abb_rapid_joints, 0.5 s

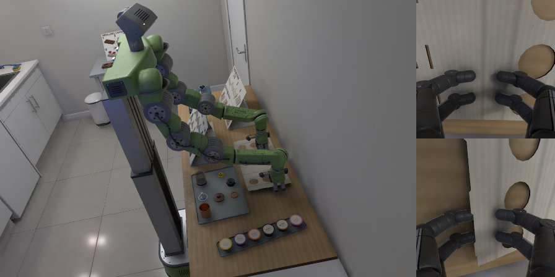R joints 7 16 25 39 163 98 51, 553 -199 9, 0 22 -98, -1 98 22, 26, tips 18 -21 131, 18 21 130, -18 21 130, -18 -21 131. L joints -13 18 31 26 154 89 77, 554 88 0, 1 0 -100, -1 100 0, 26, tips 18 21 131, 18 -21 131, -18 -22 131, -18 22 131. Torso joints 823. Base. Camera 257 -1237 1203, -1 79 -61, 98 -11 -15
T_ROB_R: MoveAbsJ [6.8,15.9,24.6,39.3,162.9,97.9,51.0], vmax, fine, tool0;
T_ROB_R: g_MoveTo 25.8;
T_ROB_R: Set_thumb [18.2,-21.2,130.8];
T_ROB_R: Set_index [18.4,20.6,130.5];
T_ROB_R: Set_middle [-18.4,21.3,130.4];
T_ROB_R: Set_ring [-18.4,-21.4,131.0];
T_ROB_L: MoveAbsJ [-12.9,17.5,31.1,26.3,154.0,88.7,77.2], vmax, fine, tool0;
T_ROB_L: g_MoveTo 26.4;
T_ROB_L: Set_thumb [18.4,21.2,130.7];
T_ROB_L: Set_index [18.4,-21.1,130.5];
T_ROB_L: Set_middle [-18.4,-22.2,130.7];
T_ROB_L: Set_ring [-18.4,21.8,130.7];
Set_torso [823.0];
Set_base [0.0,0.0,0.0];

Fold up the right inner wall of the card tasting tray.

T_ROB_R: MoveAbsJ [-2.3,16.3,23.8,39.1,149.1,95.2,64.1], vmax, fine, tool0;
T_ROB_R: g_MoveTo 27.1;
T_ROB_R: Set_thumb [18.2,-20.5,130.8];
T_ROB_R: Set_index [18.4,22.4,131.0];
T_ROB_R: Set_middle [-18.4,21.5,130.5];
T_ROB_R: Set_ring [-18.4,-20.2,130.5];
T_ROB_L: MoveAbsJ [-12.8,18.8,28.4,25.4,155.0,86.1,78.1], vmax, fine, tool0;
T_ROB_L: g_MoveTo 42.9;
T_ROB_L: Set_thumb [18.3,27.5,135.6];
T_ROB_L: Set_index [18.4,-30.4,136.5];
T_ROB_L: Set_middle [-18.4,-25.9,132.9];
T_ROB_L: Set_ring [-18.4,23.8,132.7];
Set_torso [821.9];
Set_base [0.1,0.0,0.0];
